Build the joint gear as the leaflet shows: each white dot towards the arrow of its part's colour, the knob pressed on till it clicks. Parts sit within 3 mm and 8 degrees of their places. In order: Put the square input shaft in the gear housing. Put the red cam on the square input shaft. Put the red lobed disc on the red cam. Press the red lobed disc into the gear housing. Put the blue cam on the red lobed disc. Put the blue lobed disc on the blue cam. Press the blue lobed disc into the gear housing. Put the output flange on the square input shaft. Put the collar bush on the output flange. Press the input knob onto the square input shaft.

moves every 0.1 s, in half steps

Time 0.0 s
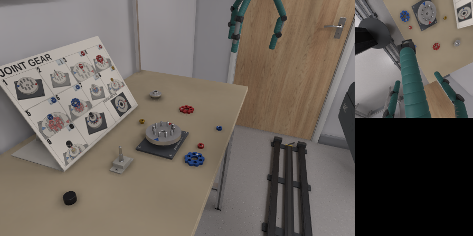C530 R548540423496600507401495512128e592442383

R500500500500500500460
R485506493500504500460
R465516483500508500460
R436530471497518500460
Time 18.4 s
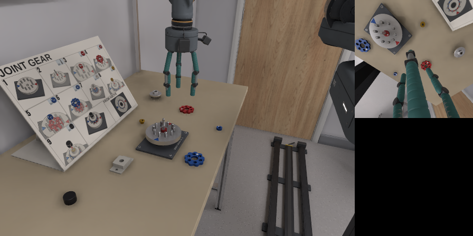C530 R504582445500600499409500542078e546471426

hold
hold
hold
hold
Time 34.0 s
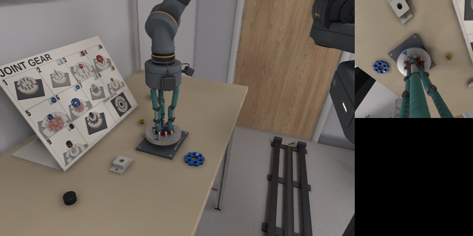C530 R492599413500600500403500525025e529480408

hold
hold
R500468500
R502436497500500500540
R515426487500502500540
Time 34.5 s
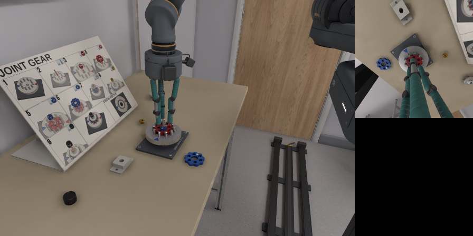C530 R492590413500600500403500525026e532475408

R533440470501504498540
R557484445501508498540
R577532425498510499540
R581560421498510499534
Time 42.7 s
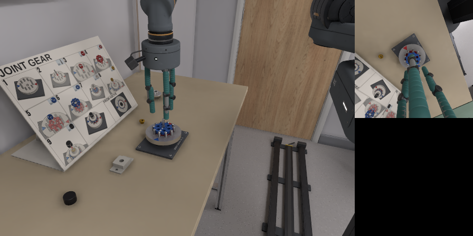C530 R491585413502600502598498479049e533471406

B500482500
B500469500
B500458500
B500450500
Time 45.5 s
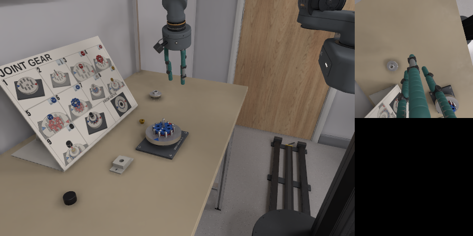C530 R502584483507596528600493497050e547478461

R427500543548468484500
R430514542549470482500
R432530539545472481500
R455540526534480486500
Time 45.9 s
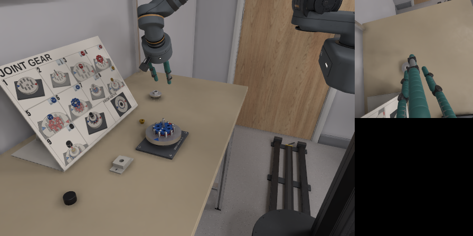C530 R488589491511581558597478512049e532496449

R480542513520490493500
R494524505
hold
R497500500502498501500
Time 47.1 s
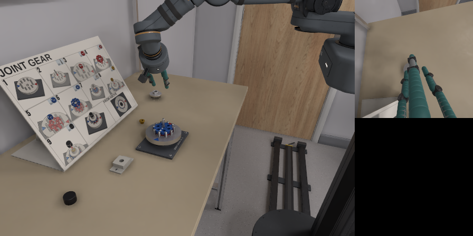C530 R486593493510576564596475515049e528505445

R500498500
R500498500500502500500
hold
hold
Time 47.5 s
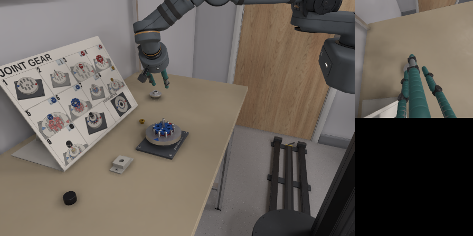C530 R486593493511576564596475514050e528505445

hold
R492508504476494499500
R483518509452486501500
R482518517442484503500
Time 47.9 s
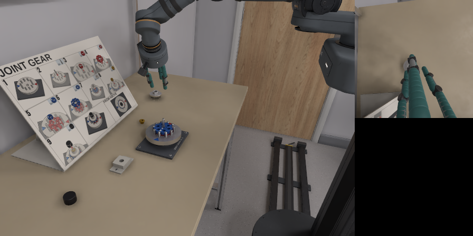C530 R484596494508589546594479525049e530502452

R483516512439482504500
R480516510438480508500
R478520506443480509500
R484530508461486508500
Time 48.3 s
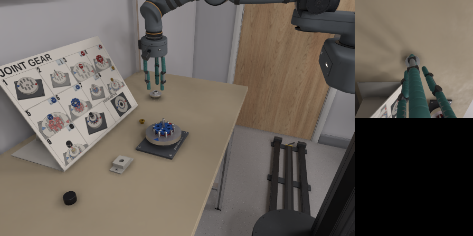C530 R481600496500600506590497543049e533507470

R489540504480492507472
R493528500
R497510500
hold
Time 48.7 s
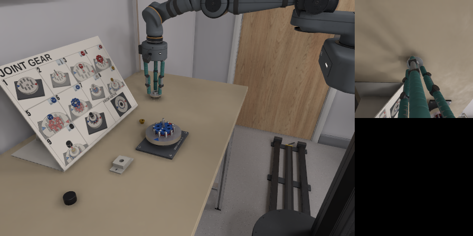C530 R480605496498600501589501545033e534517473

hold
hold
hold
hold
R500476497500500500497
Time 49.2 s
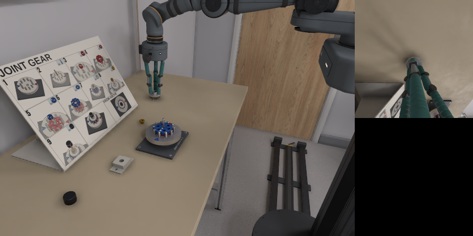C530 R480605496498600501589501545024e534517473

R500450490498498499497
R505442464500496500497
R511448433500492500497
R516456407498486499497e512414461
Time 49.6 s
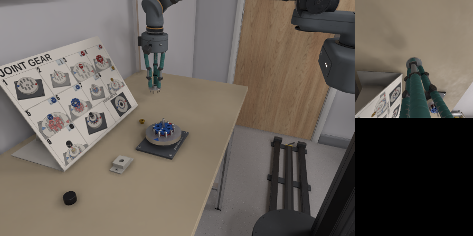C530 R480594488498600500588502548024e534499470

R519468393500484497497e513434450
R519476386500482497500
R519476386500480497497
R519476386500480497500
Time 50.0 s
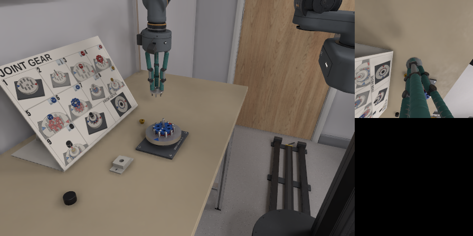C530 R484587464498600501580501560024e537486458

R519476386500478497497
R517476385497478498500
R517476385497480498497
R516476387500482497500
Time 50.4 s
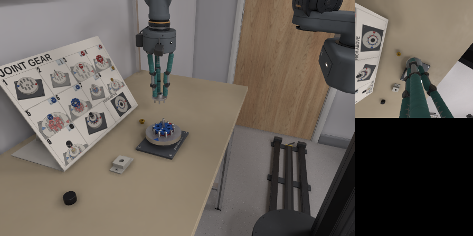C530 R488582439499600500569501572024e539478443

R516476387500482497500
R515490398498486499497
R512506416500490500500
R507526448500494500500
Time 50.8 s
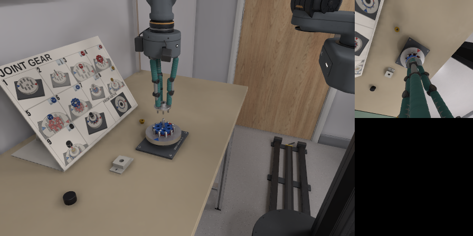C530 R491580416500600500561500579024e540476429

R503540480
R501532498
R500514503
hold
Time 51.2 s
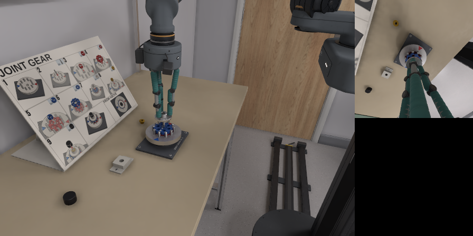C530 R491586414500600500560500580024e539480428

hold
R500500500500500500497
hold
R503502500502500501500
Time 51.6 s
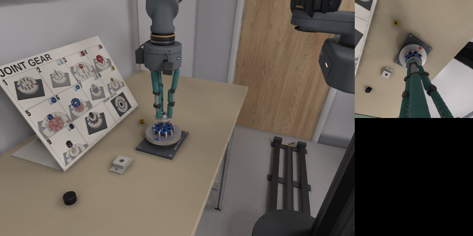C530 R491586413500600500560500580024e539480428

R503504500503500502500
R501508498
R498510499500500500497
R498510499
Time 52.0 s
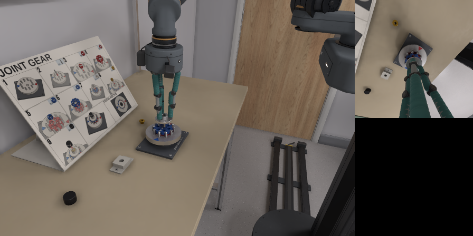C530 R492588413499600501560500580024e539480427

R500510500
R500508500
R500506500e502512504
R500506500e505506504
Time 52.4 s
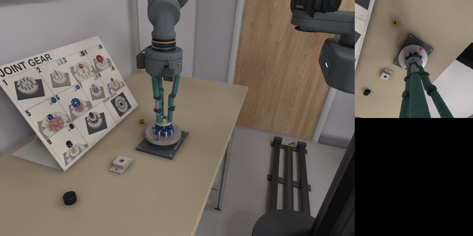C530 R491590413499600501560500580024e538482427

R502506501e502502501
R500504500
R500506500
R500508500
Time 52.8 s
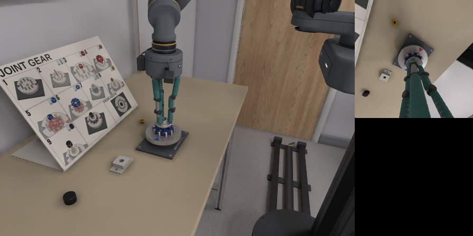C530 R492591413499600501560500580024e538483427

R500508500
hold
R500504500
R500504500500500500497
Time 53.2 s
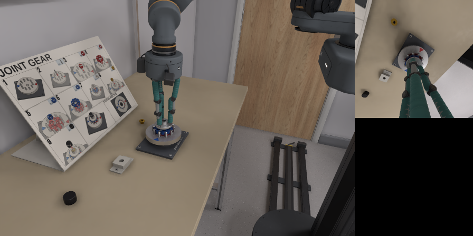C530 R492593413499600501560500580024e538484427

R500506500
R500508500500500500513
R500508500
hold
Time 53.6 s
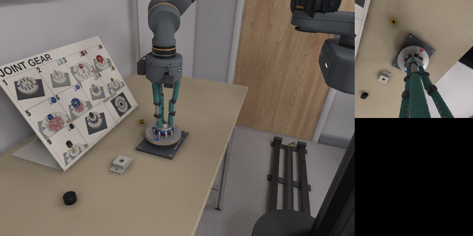C530 R492594413499600501560500580029e537485427

hold
hold
hold
R500470500500500500507
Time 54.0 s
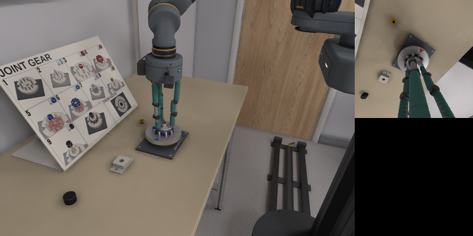C530 R492594413499600501560500580037e537485427

R496444505
R481448528
R463470555
R445506579
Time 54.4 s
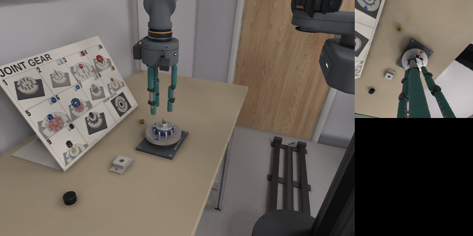C530 R488584419499600501560500580044e538481431

R435536591
R435556591
R442564579499500502500
R462562549499500502500
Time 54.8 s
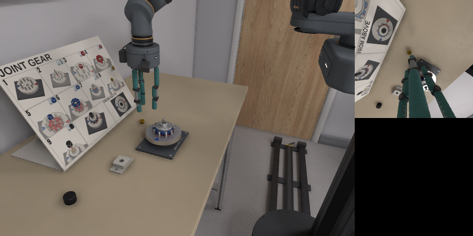C530 R474595438500600500560500580044e528497440

R482554524
R494532505
R497512500
hold
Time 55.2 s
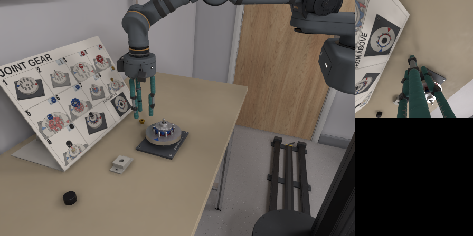C530 R472602441500600500560500580044e526505441

hold
hold
hold
R497514500500500500489
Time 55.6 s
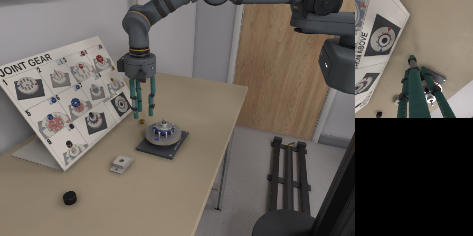C530 R472603441499600500560500580044e526504441

R496528502
R494534501
R496532499
R499520502
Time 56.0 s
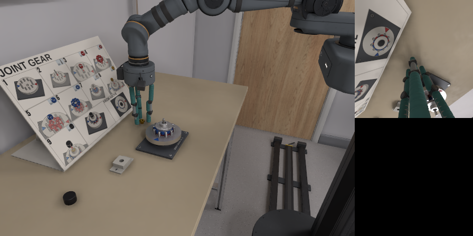C530 R471610442500600500560500580033e525511441

hold
hold
R500498500500500500482
hold
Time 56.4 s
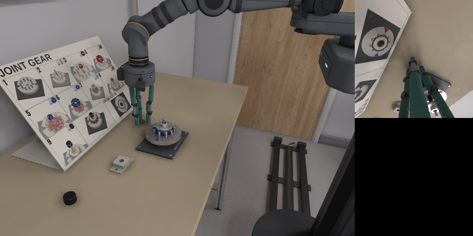C530 R471610442500600500560500580029e525511441

hold
hold
hold
hold
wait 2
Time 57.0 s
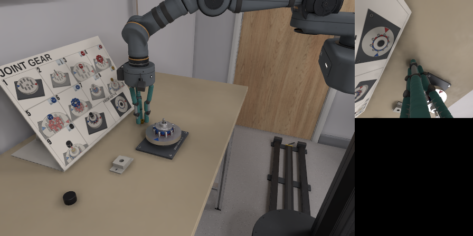C530 R471610442500600500560500580018e525511441

R501476498
R505448494
R523430470
R542426444
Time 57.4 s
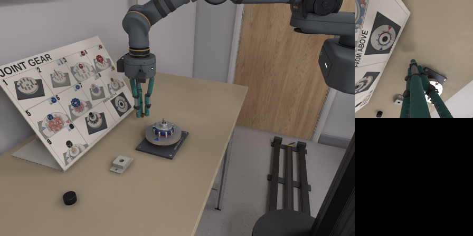C530 R473600439499600500561501580018e527501440

R555432424e537416468
R562442416
R562452416
R557462423
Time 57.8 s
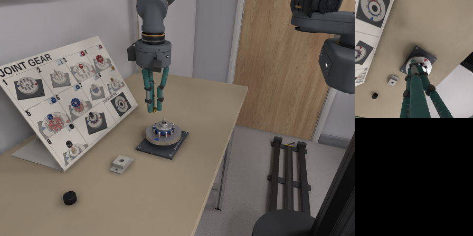C530 R485587422498600500560501580018e536483432

R541490446
R524512468
R510516487
hold
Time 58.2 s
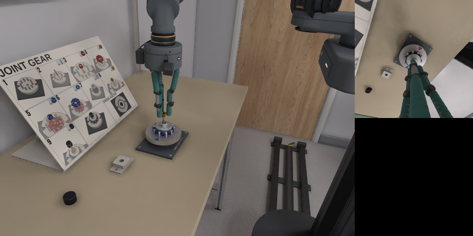C530 R491587413500600500560500580018e539480428

hold
hold
R501502498
R501504498
